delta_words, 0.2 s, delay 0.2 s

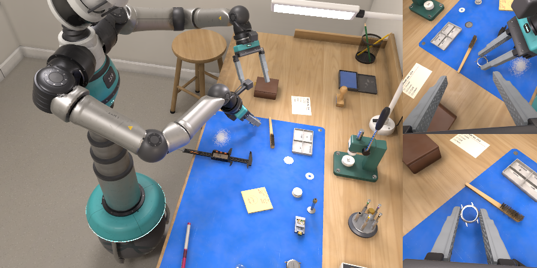R 171 920 906, 56 77 30, 48 0 -88, 33. L 176 826 992, 26 78 -57, -91 0 -42, 80. Camera 967, -1 74 67, 100 1 0

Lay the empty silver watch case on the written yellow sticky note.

R left 5 up 4 near 43 cw 6 close 6
